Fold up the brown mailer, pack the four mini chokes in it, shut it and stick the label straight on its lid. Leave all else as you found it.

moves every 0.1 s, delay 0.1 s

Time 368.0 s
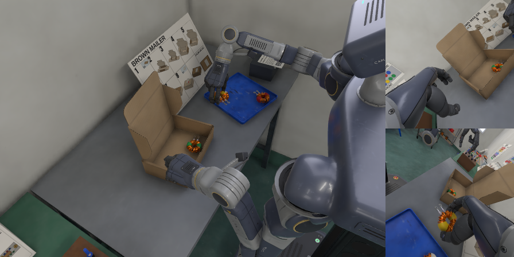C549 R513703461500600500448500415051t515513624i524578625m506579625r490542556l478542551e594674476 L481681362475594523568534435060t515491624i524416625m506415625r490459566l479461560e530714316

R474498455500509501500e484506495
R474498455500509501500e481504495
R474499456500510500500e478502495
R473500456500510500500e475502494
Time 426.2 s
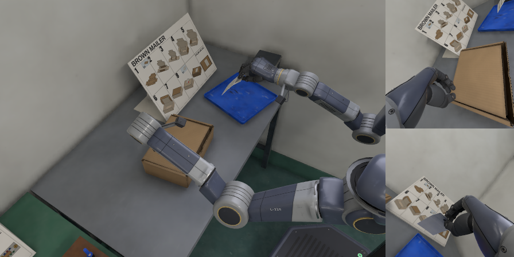C549 R532682467439564546443424530000t516539624i524549624m507549625r490543556l478542551e643710423 L456694400500600497528497404004t515463624i524444625m506444625r490460566l478461559e517675336

R460500465501499500500
R459500466501499500500t500518493i497493497
R459501466
R460501465500498500500
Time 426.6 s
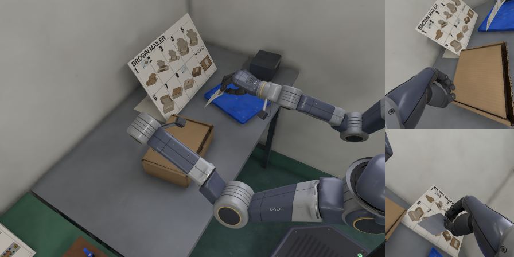C549 R514683451438564546442424529000t515539624i523550624m507549625r490543556l478542551e629707423 L456694400500600497528497404004t515463624i524444625m506444625r490460566l478461559e517675336

R461500466
R462499467500499501500e466483500
R462499467500499501500
R461499467500499500500
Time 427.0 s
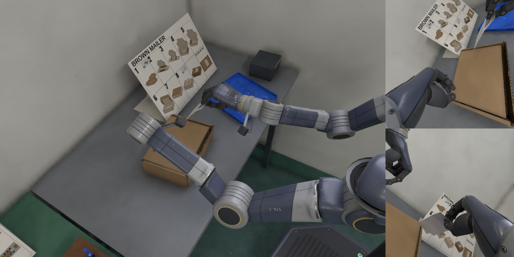C549 R496683435437564545442423528000t515539624i523550625m507549625r490543556l478542551e613700422 L456694400500600497528497404004t515463624i524444625m506444625r490460566l478461559e517675336

R460498467500498500500
R463497469
R478498481
hold
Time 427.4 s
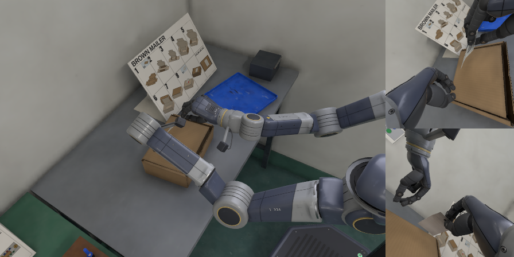C549 R480683421437564544441424527000t515539624i523550625m507549625r490543556l478542551e600691416 L456694400500600497528497404004t515463624i524444625m506444625r490460566l478461559e517675336

hold
hold
R502499500
hold
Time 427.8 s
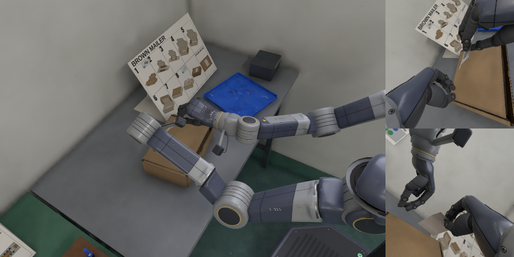C549 R480683421436564543441424527000t515539624i523550625m507549625r490543556l478542551e600691416 L456694400500600497528497404004t515463624i524444625m506444625r490460566l478461559e517675336

hold
hold
R502499501 L502498500
R503500502
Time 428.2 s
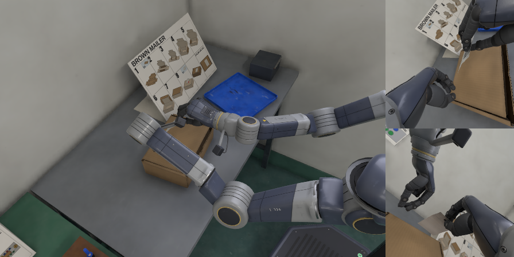C549 R479683420436564543441424527000t515539624i523550625m507549625r490543556l478542551e600691416 L456694400500600497528497404004t515463624i524444625m506444625r490460566l478461559e517675336

L502498500
hold
hold
L502499500
R501502500502500500500
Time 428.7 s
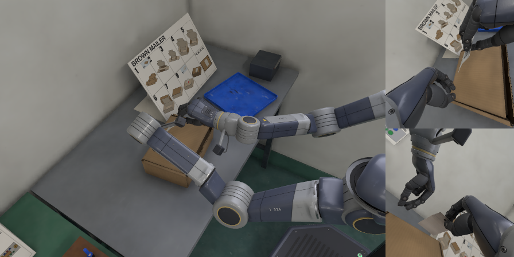C549 R480683421436564543441424527000t515539624i523550625m507549625r490543556l478542551e601692416 L456694400500600497528497404004t515463624i524444625m506444625r490460566l478461559e517675336

R500509501505499500500
R499513502506499501500
R499514502507499501500
R500513501506499501500
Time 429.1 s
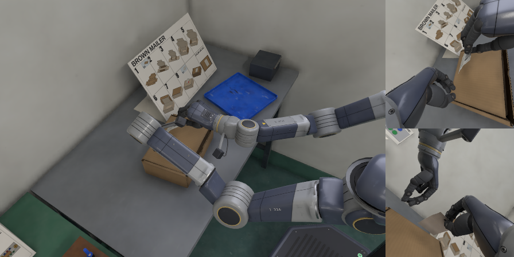C549 R479687421435560547442421520000t515539624i523550625m507549625r490543556l478542551e602693416 L456694400500600497528497404004t515463624i524444625m506444625r490460566l478461559e517675336

R502512501
R505511499500500500500 L506503511
R509512496499500499500 L513509531
R511512495499500498500t499517493 L518514545
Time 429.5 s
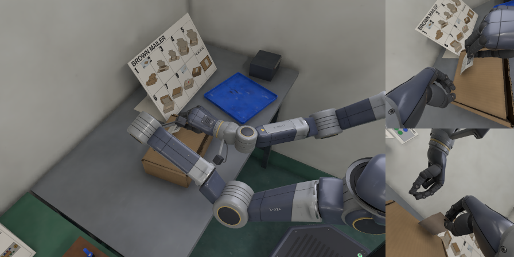C549 R480693421435558549442421517000t515539624i523550625m507549625r490543556l478542551e604695416 L457695404500600497528497404004t515463624i524444625m506444625r490460566l478461559e518675339

R512513496499500498500 L519515546
R510514496499500498500 L519516539
R509516496499500498500 L517516530
R508516496499500498500 L514515519
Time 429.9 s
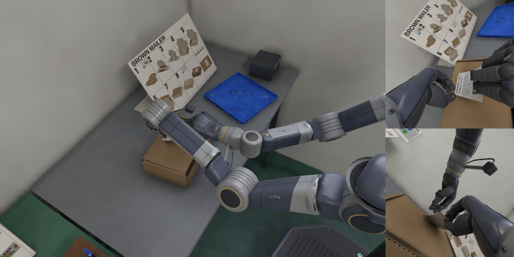C549 R484699420437561548439423518000t515539624i523550625m507549625r490543556l478542551e608698415 L464702423501600497528497404004t515463624i524444625m506444625r490460566l478461559e521674348

R507517497499500498500 L509514509
R505513498499500498500 L505513504
R503507499 L503512501
L503509499
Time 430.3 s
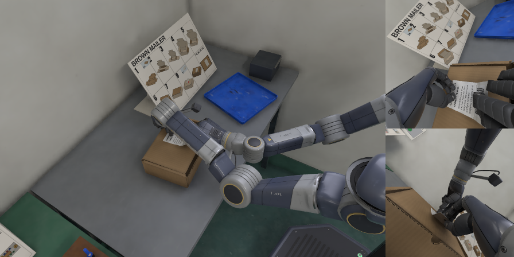C549 R486706419439564547437425519000t515539624i523550625m507549625r490543556l478542551e609700414 L467708428500600497528497404003t515463624i523445625m506444625r490460566l478461559e523677349

hold
Li501498501m500499501
hold
hold
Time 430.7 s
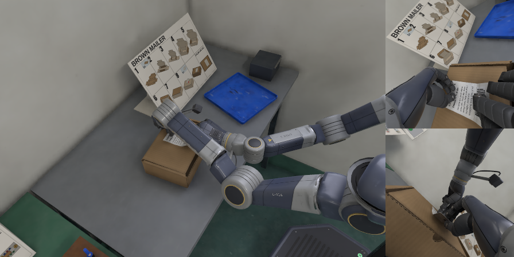C549 R486706418439564547437425519000t515539624i523550625m507549625r490543556l478542551e609700414 L467708428499600498528498404003t515463624i523445625m506445625r490460566l478461559e523677349

L502510498i501497501
L502511497m500498501
L502512497i501496501
hold
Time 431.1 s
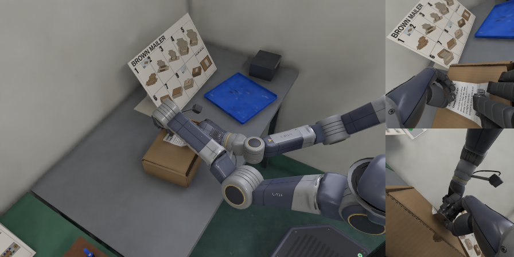C549 R486706418439564547437425519000t515539624i523550625m507549625r490543556l478542551e609700414 L467708428499600498528499404003t515463624i523445625m506445625r490460566l478461559e523677349

Li501496502
Lt501500501i501496502m500498502
Rt499513495i499494498m499493497 Li501495502m500497502
R501498500t500505499i500498499m499498499
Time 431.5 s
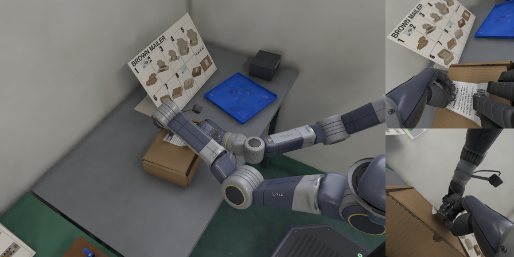C549 R486706418439564547437425519000t515539624i523550625m507549625r490543556l478542551e609700414 L467708428499600498528499404003t515463625i523446625m506445625r490460566l478461559e523677349

Rt500499500i500501500m500501500
R501497500t500498500i500502500m500502500 Lt501501500i502494501
R502497499t500497500i500503500m500503500
R505498498t499496500i500505500m500505500
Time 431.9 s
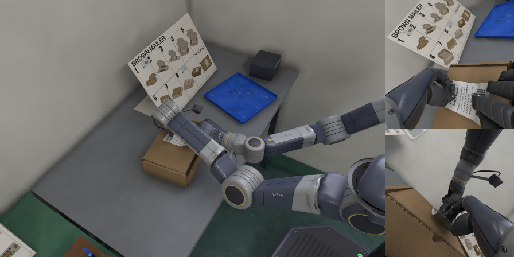C549 R486706418439564547437425519000t516536624i523552625m507550625r490543556l478542551e609700414 L467708428499600498528499404003t515462625i524445625m506444625r490460566l478461559e523677349

R507498497t499489499i500513500m500515500r500498504l500499504 Li501494502
R509497496t498488499m500514500r500499504l500499503 Lm501496502
R510497494t497488499i500509501r500498507l501498506e505503502
R511497493t496490499l501499502
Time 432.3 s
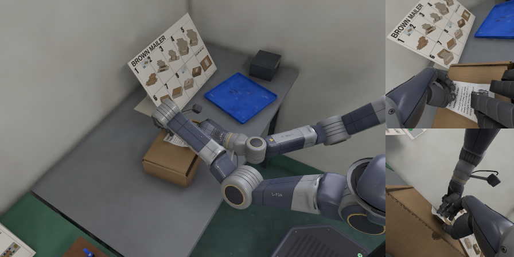C549 R488706418439563547437425519021t518527624i523564625m507564625r490541559l478541554e611701415 L467708428500600498528498404006t517465625i524444625m506444625r490460566l478461559e523677349

R512497493t495492499m499501500r500500504l501498503
R517496491i501501500r500500502l501499503 Lt496497499
R523494488t495494500r500500502 Lt495496498
R529483484
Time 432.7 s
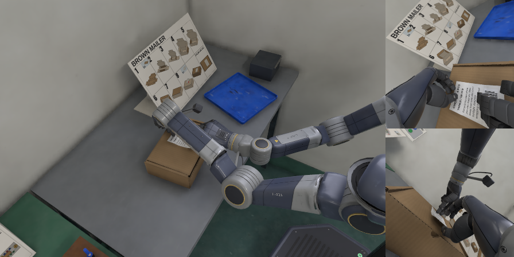C549 R494705416439563547437425519028t516523623i524566626m506566625r490541564l479539558e616704414 L468708428500600498528498404007t519465625i524443625m507444625r490460566l478461559e523677349

R530474489499500499500t500503501r500500501 Lt495497499i500495502
R526475509496497497500t502508501l500500501 Lt499500500m500497501
R523479529493493495500 Lt501501500
R519483543492490495500e520501520 Lt502501501i501496501
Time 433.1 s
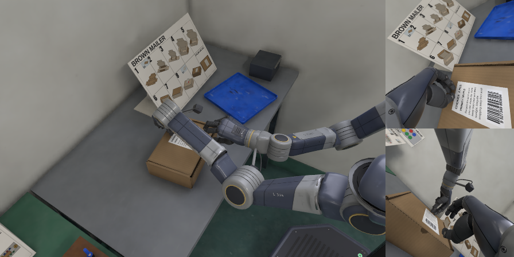C549 R506695416439567542434427520027t514524624i524566626m506566625r490541566l479539559e625708416 L468708428499600499528499404004t513462624i524443626m507443626r490460566l478461559e523677349

R515486548492489495500e516495528
R513488548491489494500e513490533 Lm500498501
R513489546491489494500e512484538 L500513496
R514490548491489494500
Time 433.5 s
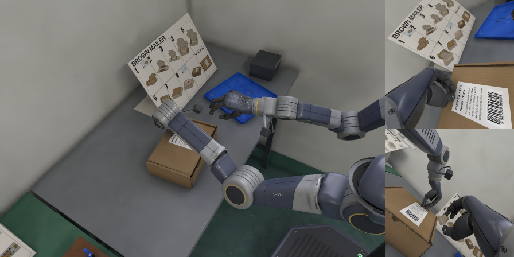C549 R512689436440576524425436517024t515527624i524566626m506566625r490541566l479539560e631704430 L468708428499600499528499404004t515462624i524443626m507443625r490460566l478461559e523677349

R514491546491490494500 Lt500501500
R508494528494493496500 Li501496501m499499501
R502498508
hold
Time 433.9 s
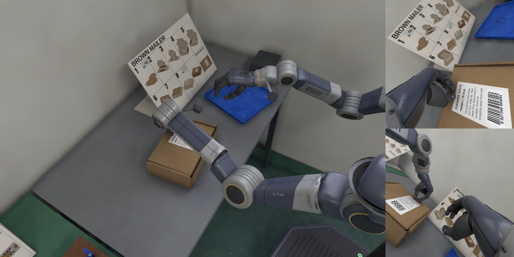C549 R516686451444582509419443513024t515527624i524566626m506566625r490541566l479539560e634697442 L467708428499600499528499404004t515463624i524444625m506443625r490460566l478461559e523677349

Lt501501500m500499501
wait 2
Lm501499501
R499500499
R498501498
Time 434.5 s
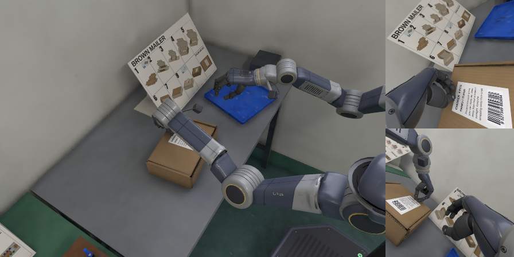C549 R516686451444582509419443513024t515527624i524566626m506566625r490541566l479539560e634697442 L467708428499600499528499404004t515463624i524444625m506443625r490460566l478461559e523677349

R497501498
hold
Lt500501501
R500500500
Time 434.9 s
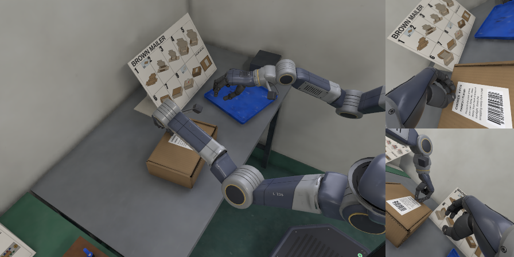C549 R516686450444582509419443513024t515527624i524566626m506566625r490541566l479539560e634697442 L467708428499600499528499404004t515462624i524444625m506443625r490460566l478461559e523677349

Li500495501
L502506496
L503496496i500496501
L511491493
L523490489t500500499i500501500
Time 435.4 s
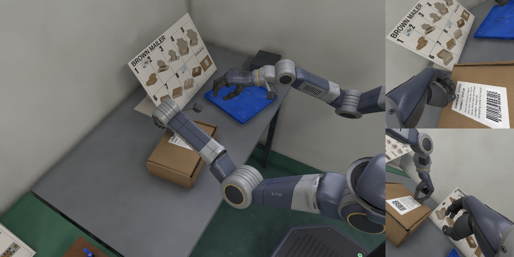C549 R515687451444582509419443513024t515527624i524566626m506566625r490541566l479539560e634697442 L469707427500600497528497404007t515463625i524440626m507442626r490460566l478461559e523678348

R502498498500500501500 L528496486i500503499m500501499e506521485
L525503486t500499500i500504499
L516510490
L508514495
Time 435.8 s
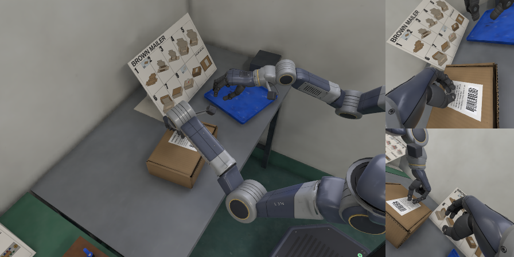C549 R515686450443582509419442513024t515527624i524566626m506566625r490541566l479539560e634698441 L480708422500600497528498404005t515463625i524443625m507443625r490460566l478461559e527687342

L503511498
hold
L502503498
L503495498
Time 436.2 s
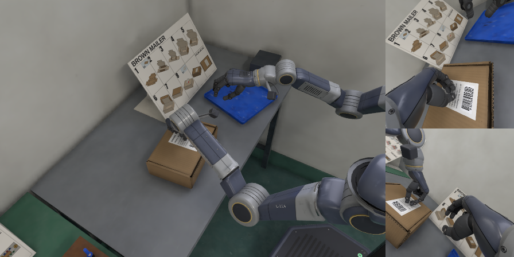C549 R515687450443582509419442513024t515527624i524566626m506566625r490541566l479539560e634698441 L480708422500600498528498404003t515462625i524444625m507444625r490460566l478461559e528688342

L511491494
L522492489
L526499487
R502499499 L521505489
